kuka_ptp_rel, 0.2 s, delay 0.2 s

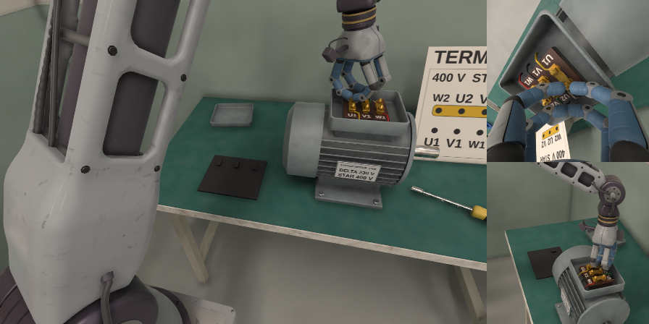R joints 25 30 84 -13 64 -67, 847 -312 228, -5 -21 -98, 67 72 -19, 5, tips 19 -10 131, 18 10 131, -18 6 130, -18 -6 130. Torso joints 305. Base. Camera 275 -215 535, 70 23 -68, 25 -96 -7

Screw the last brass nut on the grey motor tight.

PTP_REL {A1 -0.38, A2 -0.05, A3 0.16, A4 -1.50, A5 0.35, A6 8.91}
GRIP(0.2)
